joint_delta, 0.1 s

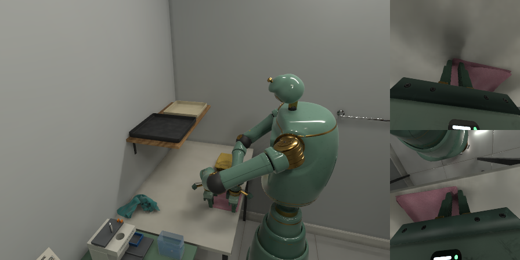R joints 57 -11 -104 77 84 -96 124, 278 112 15, 1 -5 -100, -3 100 -5, 15. L joints 71 25 -108 86 93 -72 -91, 410 113 15, -7 -5 -100, 3 -100 5, 16. Torso joints 392. Base. Camera 110 1150 1010, 31 -85 -43, -94 -33 -3

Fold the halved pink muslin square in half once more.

R499500496497501497501495 L494499502496495509494495 B500500500
